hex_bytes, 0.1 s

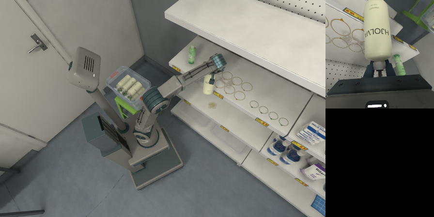R 216 834 696, 6 84 54, -99 -1 12, 28. Base. Camera 1890, -8 88 46, 100 9 0

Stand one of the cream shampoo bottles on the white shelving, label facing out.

86678B7707E082087DFDF800800800
